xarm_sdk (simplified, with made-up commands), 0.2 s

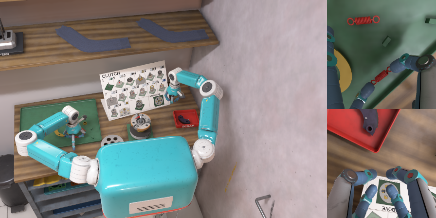R 576 -269 128, 0 1 -100, 34 94 1, 24, tips 0 -19 123, 19 0 123, 0 19 123, -19 0 123. L 453 331 26, -1 0 -100, -11 -99 0, 36, tips 0 25 111, 87 0 116, 0 -25 111, -86 0 116. Base. Camera -672 176 1555, 63 -20 -75, -21 -97 9
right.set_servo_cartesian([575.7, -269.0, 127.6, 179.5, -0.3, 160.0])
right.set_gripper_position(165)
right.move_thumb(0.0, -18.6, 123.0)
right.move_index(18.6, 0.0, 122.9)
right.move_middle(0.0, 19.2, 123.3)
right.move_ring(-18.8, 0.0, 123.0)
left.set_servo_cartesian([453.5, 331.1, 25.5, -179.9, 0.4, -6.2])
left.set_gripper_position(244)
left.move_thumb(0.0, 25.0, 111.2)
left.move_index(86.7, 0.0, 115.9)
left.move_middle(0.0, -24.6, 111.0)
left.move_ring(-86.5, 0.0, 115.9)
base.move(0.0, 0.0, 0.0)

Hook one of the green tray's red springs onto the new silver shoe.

right.set_servo_cartesian([575.7, -269.0, 127.5, 179.5, -0.3, 160.0])
right.set_gripper_position(166)
right.move_thumb(0.0, -18.5, 122.9)
right.move_index(17.9, 0.0, 122.9)
right.move_middle(0.0, 18.9, 123.2)
right.move_ring(-18.7, 0.0, 123.0)
left.set_servo_cartesian([454.3, 331.1, 35.1, -179.9, 0.4, -6.3])
left.set_gripper_position(143)
left.move_thumb(0.0, 23.2, 110.4)
left.move_index(86.1, 0.0, 115.6)
left.move_middle(0.0, -21.5, 109.5)
left.move_ring(-86.1, 0.0, 116.1)
base.move(-0.1, 0.0, 0.0)
